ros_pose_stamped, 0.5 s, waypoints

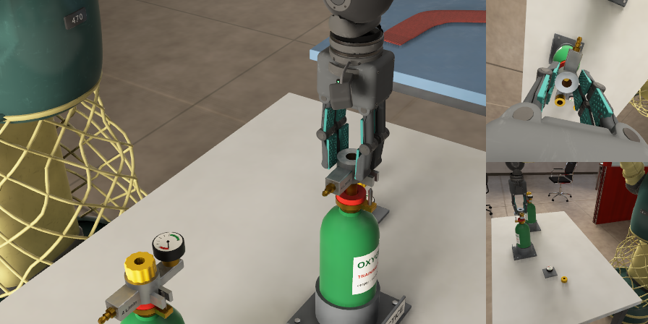R 911 -245 297, 0 0 -100, -99 11 0, 37. Camera 1220 -978 820, -45 70 -56, 85 52 -5
pose: {position: {x: 0.9115, y: -0.2445, z: 0.2967}, orientation: {x: 0.667, y: -0.745, z: -0.001, w: 0.001}}
gripper: {position: 0.0366}

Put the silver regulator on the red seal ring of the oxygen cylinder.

pose: {position: {x: 0.9115, y: -0.2445, z: 0.2707}, orientation: {x: 0.669, y: -0.743, z: 0.001, w: 0.002}}
gripper: {position: 0.0000}
